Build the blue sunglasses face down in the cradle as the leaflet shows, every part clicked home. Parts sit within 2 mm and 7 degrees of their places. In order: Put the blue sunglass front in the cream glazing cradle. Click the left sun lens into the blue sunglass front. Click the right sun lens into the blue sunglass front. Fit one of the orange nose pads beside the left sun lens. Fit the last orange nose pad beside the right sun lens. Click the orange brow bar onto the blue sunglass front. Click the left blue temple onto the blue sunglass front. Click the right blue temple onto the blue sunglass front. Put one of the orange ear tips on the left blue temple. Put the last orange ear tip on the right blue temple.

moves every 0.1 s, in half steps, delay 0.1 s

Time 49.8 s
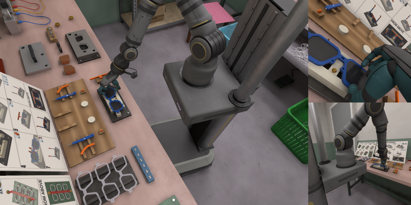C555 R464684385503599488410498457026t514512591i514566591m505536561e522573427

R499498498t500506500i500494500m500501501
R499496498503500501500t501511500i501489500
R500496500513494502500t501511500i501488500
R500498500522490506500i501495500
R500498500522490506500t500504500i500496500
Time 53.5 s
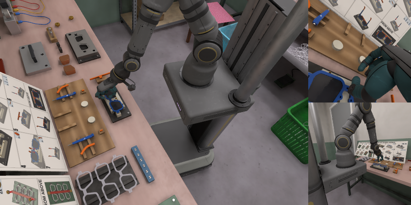C555 R463677372497600494401496483006t514526590i515553592m506537563e522561396

R500496468492548502500
R501496469492548502500
R501496469492550502500
R501496469492550502500
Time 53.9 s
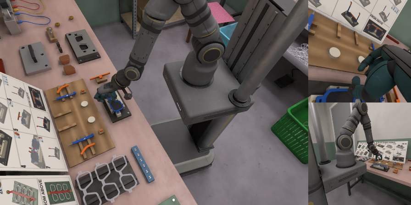C555 R463676367494599491401495510006t514526590i515553592m506537563e523561387

R502498471492548502500
R501496469493548504500
R502498471492548502500
R501496469492550502500
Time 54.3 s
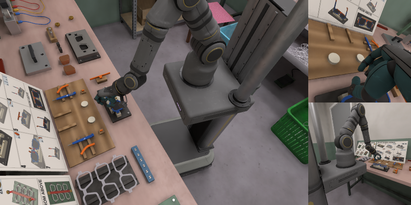C555 R463676362490599488407494536006t514526590i515553592m506537563e524561380

R503498469492550502500
R502498467492548502500
R501498465492548502500
R503498464492548502500
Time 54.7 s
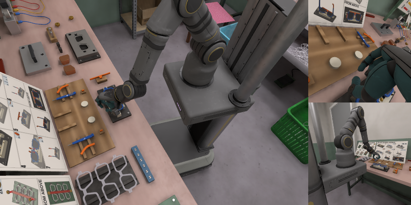C555 R463675357485598487420495559006t514526590i515553592m506537563e523563375

R501498461492548502500
R502500458492548502500
R500502452492548502500
R499504450492546502500
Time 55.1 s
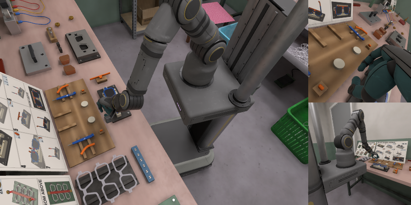C555 R463675352481597488435497576006t514526590i515553592m506537563e521566371

R498514451494538501500
R496522461496528500500
R497522474
R498514488
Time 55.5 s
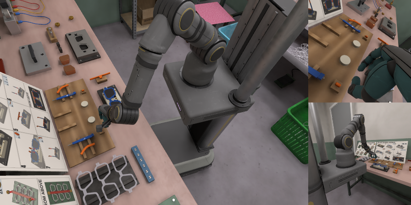C555 R463676343477597489457500590006t514526590i515553592m506537563e518572366

hold
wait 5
R497498502
hold
hold
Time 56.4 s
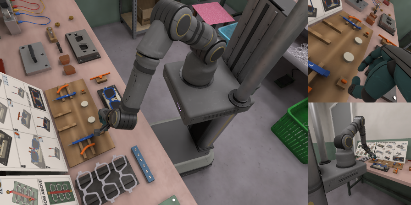C555 R463678341476597489460500591006t514526590i515553592m506537563e516574365

hold
R496514500
R493530499
R490542499
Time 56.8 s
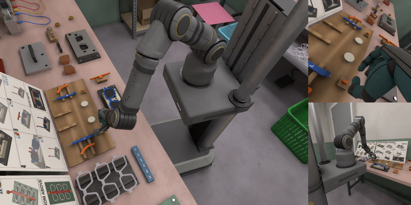C555 R462679341476597490460500591006t514526590i515553592m506537563e516574365

R489544497
R492538498
R492532498
R496522500
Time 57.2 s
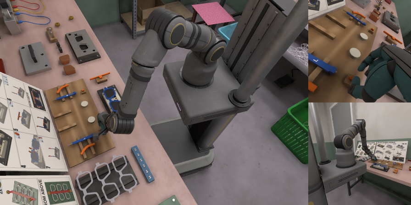C555 R461686341477597490460500592006t514526590i515553592m506537563e513579362

R496516500
hold
hold
hold
